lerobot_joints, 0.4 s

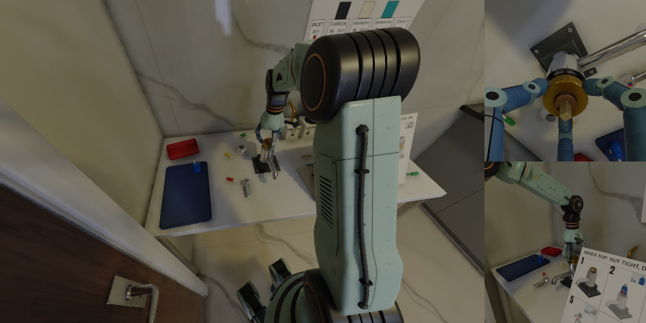R joints 25 20 91 5 60 -125, 454 -214 144, 0 0 -100, -12 99 0, 43, tips 0 -29 146, 25 16 146, -26 15 147. Torso joints 205. Base. Camera 44 169 632, 57 -35 -74, -52 -85 0
{"j1.pos": 25.4, "j2.pos": 20.1, "j3.pos": 90.7, "j4.pos": 5.5, "j5.pos": 59.9, "j6.pos": -124.6, "grip.pos": 30, "thumb_x.pos": 0.0, "thumb_y.pos": -29.2, "thumb_z.pos": 146.2, "index_x.pos": 25.0, "index_y.pos": 15.6, "index_z.pos": 145.9, "middle_x.pos": -25.9, "middle_y.pos": 15.3, "middle_z.pos": 146.7, "t1.pos": 205.0, "forward.pos": 0.0, "left.pos": 0.0, "turn_left.pos": 0.0}

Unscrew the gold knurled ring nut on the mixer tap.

{"j1.pos": 25.3, "j2.pos": 19.8, "j3.pos": 90.6, "j4.pos": 5.3, "j5.pos": 60.0, "j6.pos": -148.9, "grip.pos": 20, "thumb_x.pos": 0.0, "thumb_y.pos": 4.8, "thumb_z.pos": 127.2, "index_x.pos": -12.6, "index_y.pos": -7.1, "index_z.pos": 118.7, "middle_x.pos": 12.7, "middle_y.pos": -10.2, "middle_z.pos": 116.7, "t1.pos": 205.1, "forward.pos": 0.1, "left.pos": -0.2, "turn_left.pos": 0.0}
